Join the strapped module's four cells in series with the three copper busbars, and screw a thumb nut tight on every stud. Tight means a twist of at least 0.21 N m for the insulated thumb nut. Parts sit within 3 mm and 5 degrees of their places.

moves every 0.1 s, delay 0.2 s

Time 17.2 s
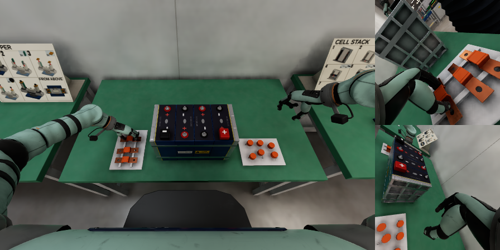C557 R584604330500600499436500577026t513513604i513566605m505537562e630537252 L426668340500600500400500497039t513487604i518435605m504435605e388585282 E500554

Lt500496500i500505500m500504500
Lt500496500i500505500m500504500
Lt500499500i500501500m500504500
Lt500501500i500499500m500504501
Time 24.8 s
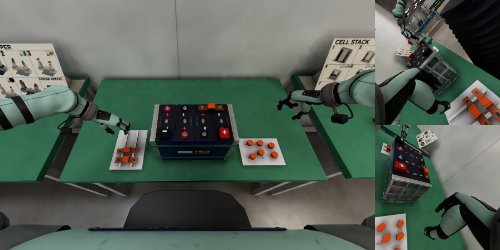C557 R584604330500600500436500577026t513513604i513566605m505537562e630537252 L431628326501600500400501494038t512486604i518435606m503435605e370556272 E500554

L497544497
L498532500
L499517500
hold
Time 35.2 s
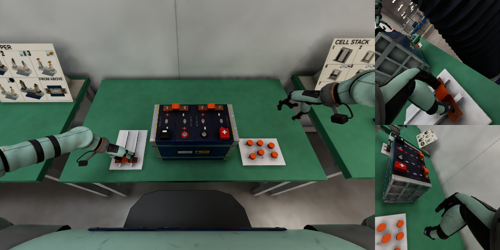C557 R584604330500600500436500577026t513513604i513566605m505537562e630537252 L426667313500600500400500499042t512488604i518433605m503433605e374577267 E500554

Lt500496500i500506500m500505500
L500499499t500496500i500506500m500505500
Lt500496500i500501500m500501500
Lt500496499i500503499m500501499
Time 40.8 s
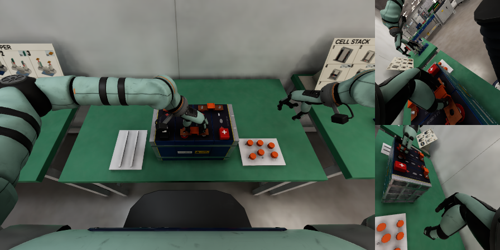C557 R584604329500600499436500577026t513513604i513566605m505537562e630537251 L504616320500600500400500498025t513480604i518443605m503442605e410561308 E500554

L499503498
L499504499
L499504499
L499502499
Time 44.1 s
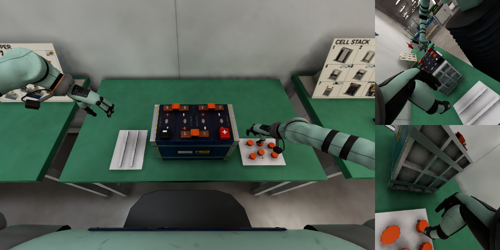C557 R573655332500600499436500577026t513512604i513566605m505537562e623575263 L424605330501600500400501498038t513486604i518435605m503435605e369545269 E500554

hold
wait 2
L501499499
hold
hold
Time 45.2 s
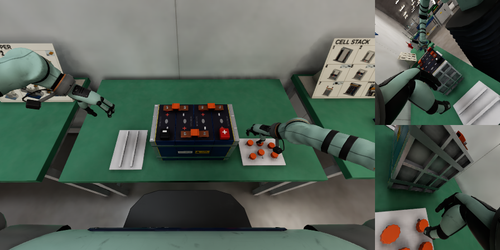C557 R574657332500600499436500577026t513512604i513566605m505537562e623576263 L424605330500600500400500498038t513486604i518435605m503435605e369545269 E500554

R499512498
R500503499
hold
hold
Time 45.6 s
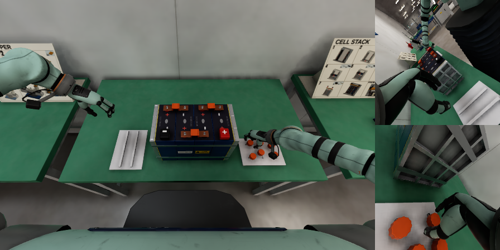C557 R574667331500600499436500577026t513512604i513566605m505537562e620581263 L424605330500600500400500498038t513486604i518435605m503435605e368545269 E500554

hold
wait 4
R501499499t500505500i500495500
R501500499
Rt500505500
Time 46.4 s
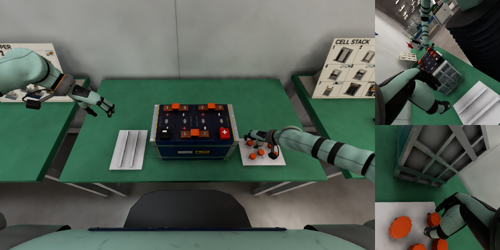C557 R574667331500600499436500577026t513513604i513566605m505537562e620581263 L424605330500600500400500498038t513486604i518435605m503435605e369545269 E500554

R500500499t500504500i500496500
R500500499t500504500i500496500
R500500499t500504500i500496500
Rt500504500i500496500
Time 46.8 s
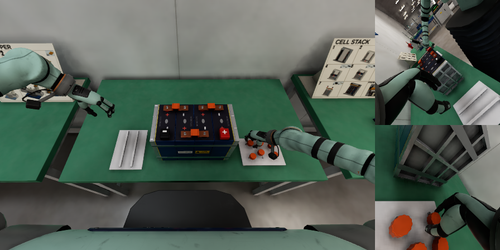C557 R575668331500600500436500577017t513518605i513560605m505537562e620581263 L424605330500600500400500498038t513486604i518435605m503435605e369545269 E500554

Rt499502500i499500500
R500499500t500505499i500495499m500500499
Rt500511497i501489497m500500497
R500497499t501516495i502484495
R499483499m500500497
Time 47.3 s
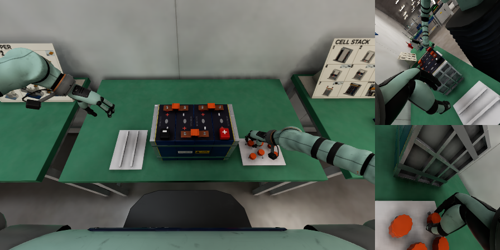C557 R575668331500600500436500577013t513521605i513558605m505537562e620582263 L424605330500600500400500498038t513486604i518435605m503435605e369545269 E500554

R499467499t501516495i502484495m500500497
R498455499
R498449499m500500497
R498446500
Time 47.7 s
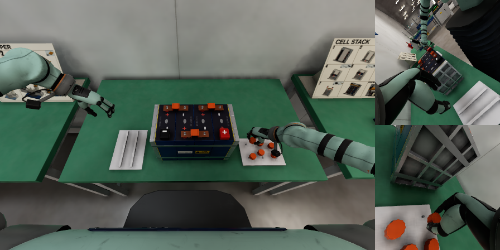C557 R574659331500600500436500577012t513522604i512557605m505537558e622577262 L424605330500600500400500498038t513486604i518435605m503435605e368545269 E500554

R497446500
R496447501t502515496m500500498
R493449502499499501500
R485451502500498501500
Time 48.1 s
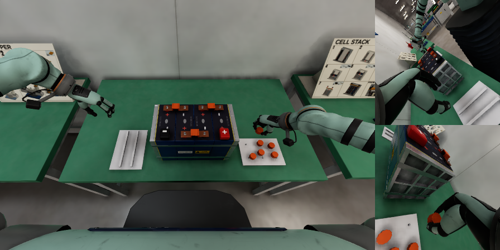C557 R573636331500600500436500577012t513522604i512557605m505537555e627563261 L424605330500600500400500498038t513486604i518435605m503435605e369545269 E500554

R476453502500498500500t501515496m500501498
R469458504
R463465506499499500500
R456475508
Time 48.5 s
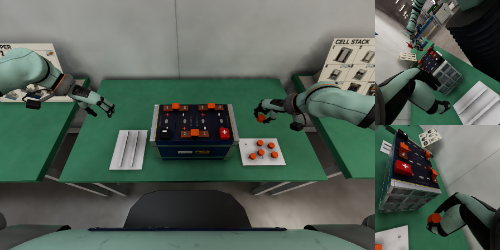C557 R565615333500600500434500576012t513522604i512556605m505537553e628553263 L424605330500600500400500498038t513486604i518435605m503435605e368545270 E500554

R452484509500498501500t501513497i502487497
R451492508t501508498i502492498
R451497507t500506499i501493499
R449497507501499500500t500507498
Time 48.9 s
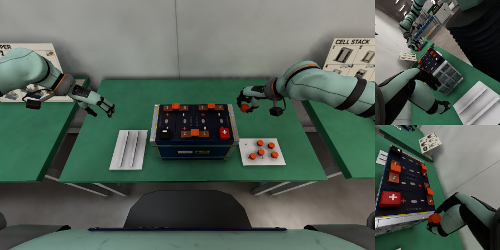C557 R546606337500600499433501574012t513522604i512556605m505538552e622555275 L424605330500600500400500498038t513486604i518435605m503435605e369545269 E500554

R447496507501498500500t501509498i501491498
R448496508t502511497i502489497
R450497509500499501500t501513497i502487496
R451498509t501514496i502486495
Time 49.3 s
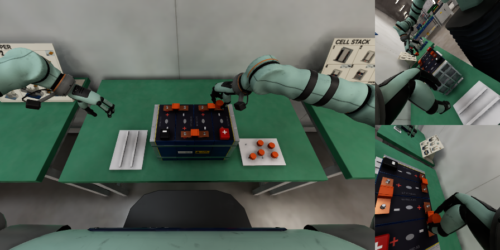C557 R523606341500600499432501573012t512522604i513557605m505538552e608562292 L424605330500600500400500498038t513486604i518435605m503435605e369545269 E500554

R450499509501498500500t502516495i502485495
R449499509
R450499509501499501500
R452502508
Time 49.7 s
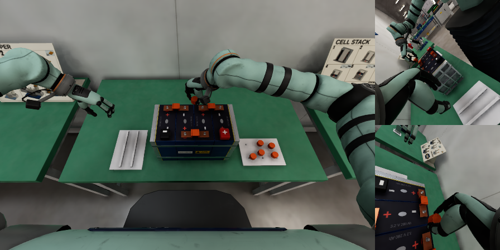C557 R501605345501600499430501571011t512523604i513555605m505538552e590564304 L424605330500600500400500498038t513486604i518435605m503435605e369545269 E500554

R456505508
R469512506
R483517503
R494512501
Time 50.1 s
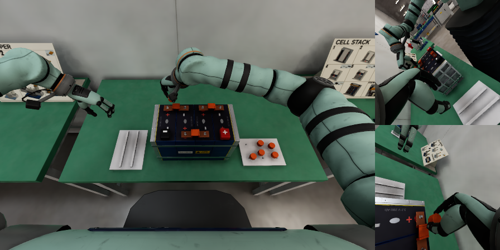C557 R481607349501600499430501571011t513523604i513555605m505538552e569566311 L424605330500600500400500498038t513486604i518435605m503435605e369545269 E500554

hold
Rt501512497i501488497
Rt501507498i501492498
Rt501506499i501494499
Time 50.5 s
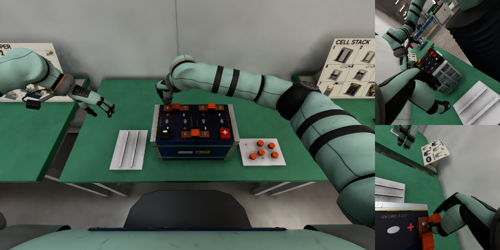C557 R477612350500600499430500571011t513523604i513555605m505538552e564569310 L425605330500600500400500498038t513486604i518435605m503435605e369545269 E500554

hold
R501499496i500493498m500500501
R501501491
R501502490
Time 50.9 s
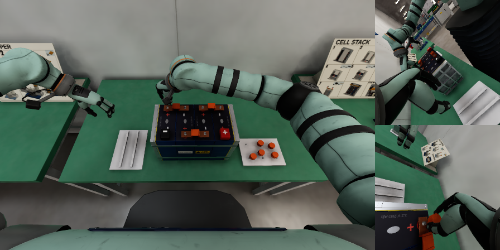C557 R477612350500600500430500571012t513522604i514556605m505538552e564569310 L424605330500600500400500498038t513486604i518435605m503435605e369545269 E500554

R501502494 L501498498
R500502499
R500504502
R500504502
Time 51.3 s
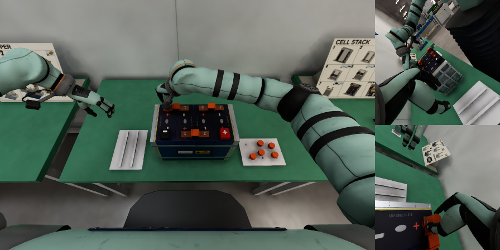C557 R477613347500600500430500571012t513522604i512556605m505538553e565570310 L424605330500600500400500498038t513486604i518435605m503435605e369545269 E500554

R501503500
R501502498500505500500
R501500498500515500500
R501499499500523500500t500507499
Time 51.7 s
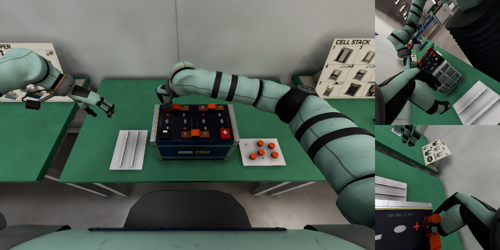C557 R477616348500600499430500572012t513522604i513556605m505538553e564571310 L424605330500600500400500498038t513486604i518435605m503435605e369545269 E500554

R501499500500528500500t500508498i501491498
R501499500500529500500t501509498i502489498
R501499500501528500500t501511497i502488497m500500499
R501499499501520500500t501512497i502486496
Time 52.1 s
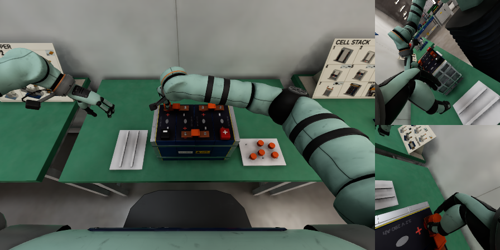C557 R476616348499600499460501592011t513523604i513556605m505538553e560572310 L424605330500600500400500498038t513486604i518435605m503435605e369545269 E500554

R501499498500509500500t502514496i502485495
Ri502484495
hold
hold
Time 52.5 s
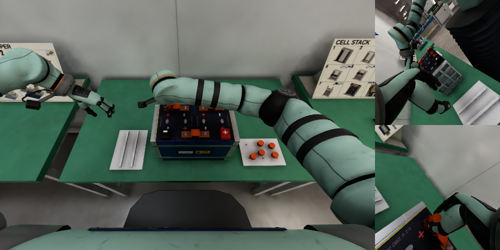C557 R476616348499600500483500599009t512524604i514555605m505538552e554573309 L425605330500600500400500498038t513486604i518435605m503435605e369545269 E500554

R504499499500500499500t501507498i500492498
R505500501t499500500i499500500
R500500507500500500500t499499500i500501500
R494500512t499499500i500501500
R487499508t499501499i500503500
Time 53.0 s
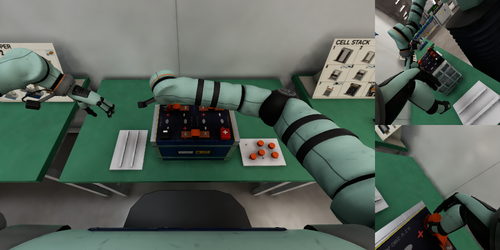C557 R476616349500600500483500599010t513524604i514556605m505538552e554573309 L425605330500600500400500498038t513486604i518435605m503435605e369545269 E500554

R483500499t500504499i500503500
R490500484t500504499e494500499
R504499472t501500500m500499503
R524498477t500499500i499501500m500500505
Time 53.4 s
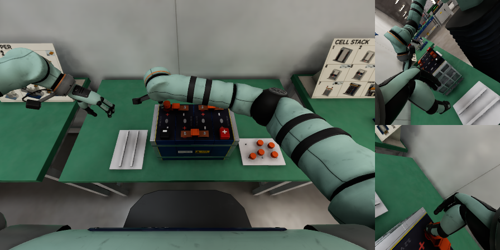C557 R471616352500600499483501599016t512519604i514558605m505538552e547572309 L424605330500600500400500498038t513486604i518435605m503435605e369545270 E500554

R539498490t500498500m500500506
R537498510i499501500m500500505
R534499529m500499504
R516500533i490487498
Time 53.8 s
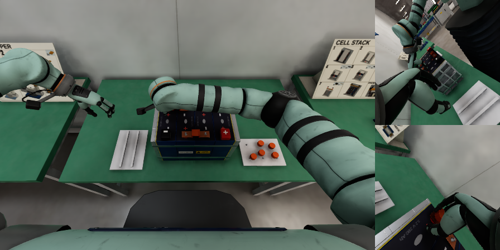C557 R477616343498600500482500598019t513519604i519565606m505537557e558575309 L425605330501600500400501498038t513486604i518435605m503435605e370545269 E500554

R486499524i497494499m500500502
R465499506i500499500
R458500489t502511500
R472499475t508514500e483501498
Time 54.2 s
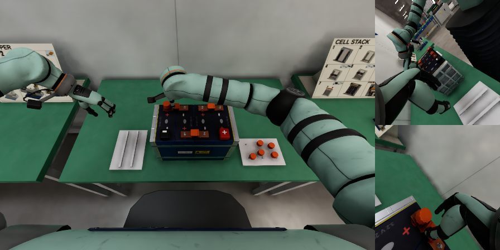C557 R480616354499600499483501598027t511508605i512560605m505536561e555573310 L424605330500600500400500498038t513486604i518435605m503435605e368545269 E500554

R496499469t510516500
R523497477t502504500
R541496490t500499500
R540498509t499497500m500500501
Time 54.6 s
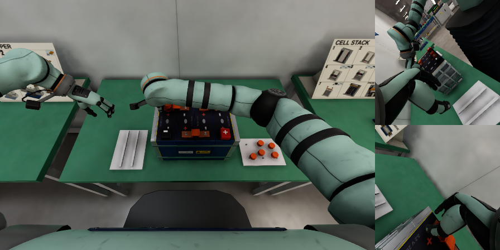C557 R472617346500600500483500599016t513519604i513560605m505537562e551573309 L425605330501600500400501498038t513486604i518435605m503435605e370545269 E500554

R535500528t499498500
R513500531i491485498
R484498524i498495499
R464499505i500499500
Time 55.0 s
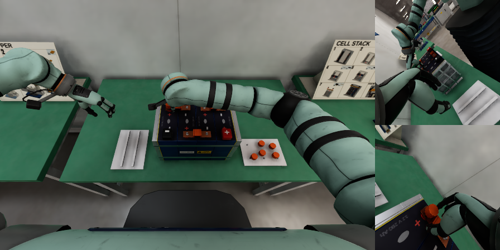C557 R485617349500600500482500598019t513519604i514565606m505537562e565574309 L426605330501600500400501498038t513486604i518435605m503435605e371545269 E500554

R458501488t501510499
R472500476t507514500e482501498
R495500472t507514499
R523498478t502503500
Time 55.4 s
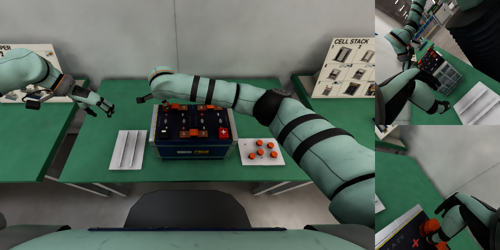C557 R472617352500600499483501598027t507509604i513560605m505537562e548573310 L424605330500600500400500498038t513486604i518435605m503435605e368545269 E500554

R541498490t500499500
R540497509
R533498527t500498500
R507497527t500499500i497487499
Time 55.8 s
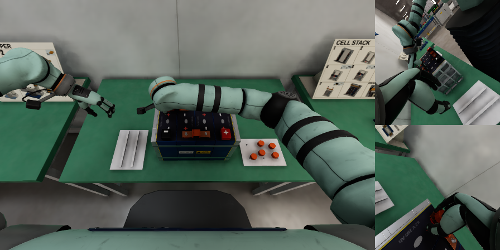C557 R477617343498600500482500598019t513520604i518567606m505537562e558575308 L425605330501600500400501498038t513486604i518435605m503435605e370545269 E500554

R481498522i499497499
R464499505
R462500488t502511499i500501500
R476499474t509514500e486501498
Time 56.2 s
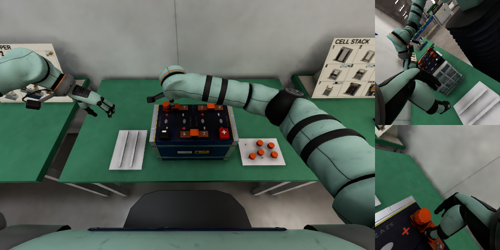C557 R479616354499600499483501598026t512509605i513559605m505537562e555573310 L424604330500600500400500498038t513486604i518435605m503435605e368545269 E500554

R499499469t507514500
R523498476t502503500
R539498489t500499500
R537499508t499497500
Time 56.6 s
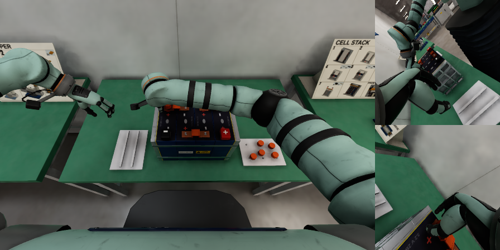C557 R472617345500600500483500599016t513520604i513560605m505537562e551573309 L425605330501600499400501498038t513486604i518435605m503435605e370545269 E500554

R533500528i495494499
R518500535i490490499
R489499525i496491499
R467499505i498498500
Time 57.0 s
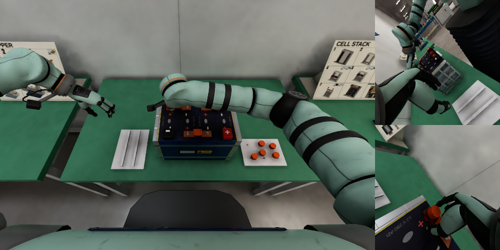C557 R485617349500600500481500598020t513519604i516567606m505537562e565574309 L426605330501600500400501498038t513486604i518435605m503435605e372545270 E500554

R459500487t502509500i500501500
R471499474t506511500
R494499470t507512500i500501500e504504499
R522498478t502503500 Le501498502
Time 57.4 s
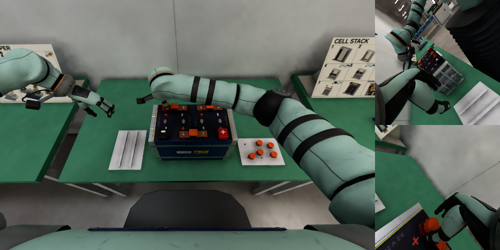C557 R472617352500600499483501598025t508510604i512559605m505537562e547573309 L424605330500600500400500498038t513486604i518435605m503435605e367545269 E500554

R540498492t500499500
R539498511
R533498530i496498500
R519498539i491500499
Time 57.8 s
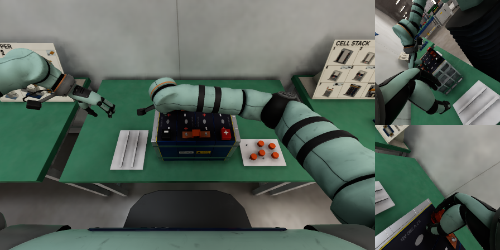C557 R477617342498600500482500598017t514519605i518562606m505537562e558575309 L425605330501600500400501498038t513486604i518435605m503435605e370545269 E500554

R499500489499499503500t500498500i492494498 B500500500
hold
hold
hold
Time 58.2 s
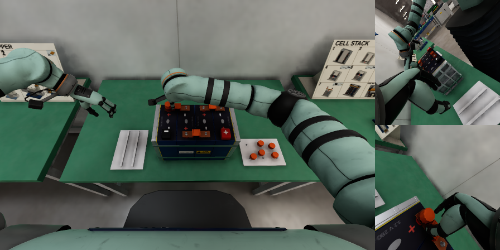C557 R481617347498600499480501598019t513517605i513562605m505537562e560575308 L425605330500600499400500498038t513486604i518435605m503435605e369545270 E500554

R495498495i502491500
Ri503487500
Ri503484500
Ri504482499
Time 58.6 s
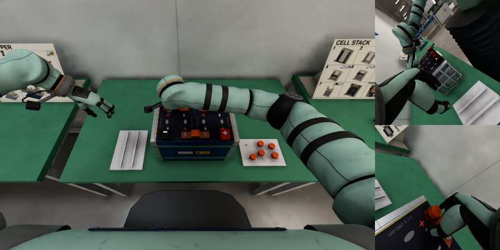C557 R480617345498600499480500598025t513516605i510572605m505537562e559575308 L424605329500600500400500498038t513486604i518435605m503435605e369545269 E500554

Ri504480499
Ri503479498
Ri503478497
R499499495499499500500i503477497
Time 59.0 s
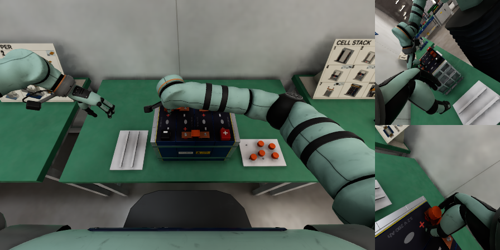C557 R479617345497600500480500598025t513516605i512571606m505537562e559575308 L424605329500600499400500498038t513486604i518435605m503435605e369545268 E500554

Ri503475496
R500498494i503475496
Ri503474495
Ri503473494
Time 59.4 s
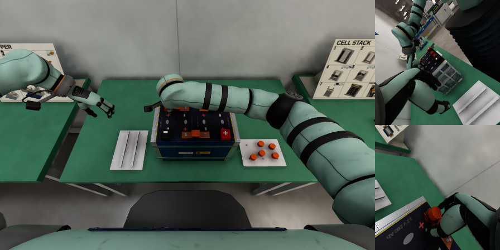C557 R479617345498600499480500598024t513516605i513569606m505537562e559575308 L424605329500600499400500498038t513486604i518435605m503435605e369545268 E500554

Ri502472494
Ri502471493
Ri503470492
Ri504470492
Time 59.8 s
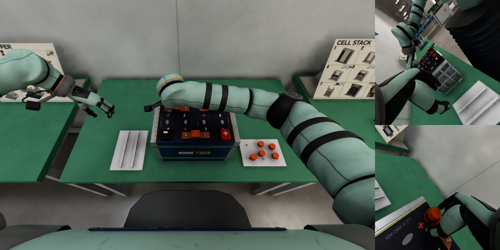C557 R480617345498600499480500598024t513516605i513568606m505537562e559575307 L424605329500600499400500498038t513486604i518435605m503435605e369545268 E500554

Ri505469492
R502499493500500500500t500501500i502489499
R505499495500502499500t500505499i501491499m500500499
R508498499500503498500t500510498i500488498m500500497
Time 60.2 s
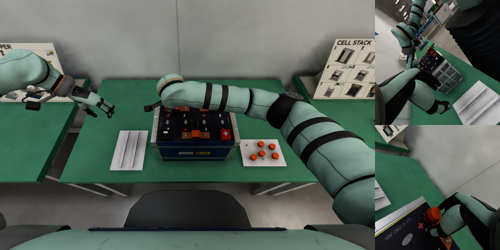C557 R480617345498600499480500598023t513516605i513567606m505537562e559575307 L424605329500600499400500498038t513486604i518435605m503435605e369544267 E500554

R511498506t500511498i501485498
R512499509m500500497
R511500509t500508498i501489498m500500497
R508499507t500491502i499505501m500500502
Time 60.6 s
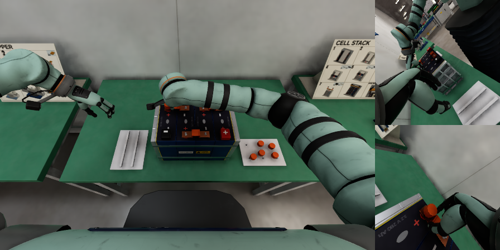C557 R483617348500600500483500599009t513526603i513558604m505537560e560575309 L424605330500600500400500498038t513486604i518435605m503435605e369545269 E500554

Ri498509502m500500502
Rt499487502
Rt499489501i500503500m500500502
Rt498492501
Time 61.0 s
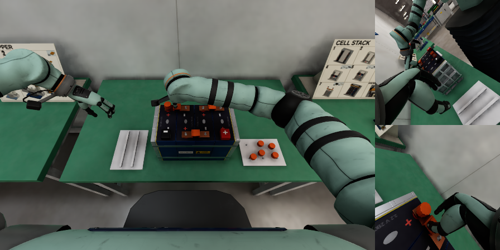C557 R485617351500600499483501599013t514523604i513560605m506537560e562574309 L424605330500600500400500498038t513486604i518435605m503435605e369545269 E500554

R501499499t499499500i500499500
R496498503t500502500
R486498513t501504500
R475497512
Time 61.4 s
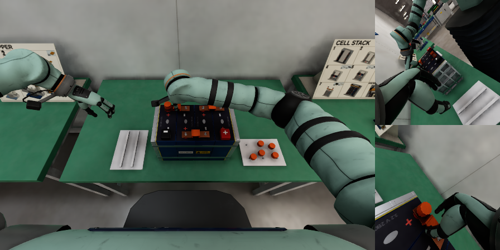C557 R485617351500600499483501599021t512515605i513561605m506537562e562574309 L424605330500600500400500498038t513486604i518435605m503435605e369545269 E500554

R466497498e466494501
R470497483t504510499e475497499
R486497472t510516500
R509500472t504508499
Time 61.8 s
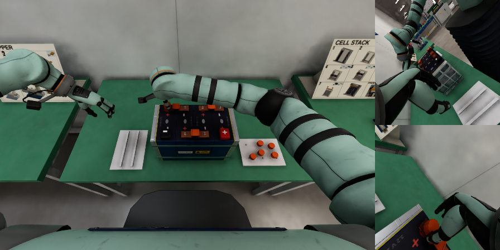C557 R475617354500600499483501599030t504506604i512561605m506537562e551573310 L424605330500600500400500498038t513486604i518435605m503435605e368545270 E500554

R531500481t501501500
R539500496
R539501517t499498500i497495499
R530501531i492490499
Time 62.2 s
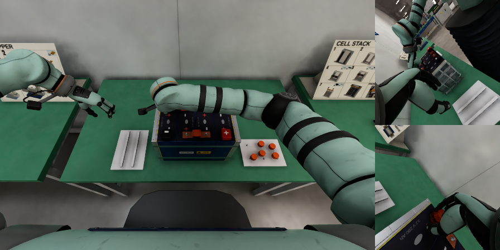C557 R477617343499600500482500598018t513521604i516565606m506537562e557575308 L425606330501600500400501498038t513486604i518435605m503435605e370545269 E500554

R503499528i494484498
R475497517t500499500i499496499
R458498500i500501500
R462499485t502509500e470498499
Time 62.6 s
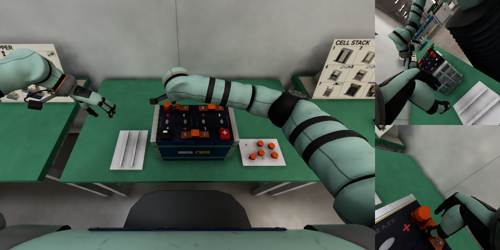C557 R481617354499600499483501598023t511512605i512559605m506537562e559574309 L424605330500600500400500498038t513486604i518435605m503435605e368545270 E500554

R481498474t509514500e492502499
R508498474t504508500e513506499
R533495484t501501500e531504500
R542495499
